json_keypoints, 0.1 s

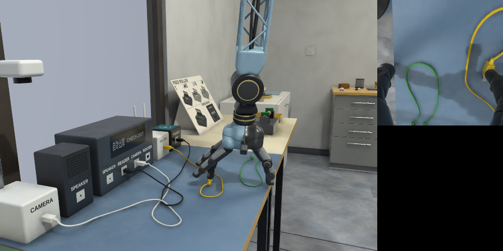R 553 -239 33, 3 -21 -98, 100 -7 5, 150, tips 0 -86 176, 30 125 157, 0 86 178, -30 125 157. Camera 603 678 382, 11 -97 -21, -99 -11 -1
{"arm": {"points": [549.1, -213.1, 150.5, 468.4, -232.7, 29.3, 637.3, -244.9, 37.4], "thumb": [0.0, -86.5, 176.1], "index": [30.3, 124.9, 156.7], "middle": [0.0, 86.4, 177.5], "ring": [-30.3, 124.8, 156.7]}}

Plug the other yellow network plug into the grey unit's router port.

{"arm": {"points": [546.2, -212.5, 150.3, 466.6, -232.1, 29.7, 631.8, -244.1, 36.5], "thumb": [0.0, -86.5, 176.2], "index": [30.3, 124.8, 156.8], "middle": [0.0, 82.5, 178.5], "ring": [-30.3, 123.9, 157.0]}}
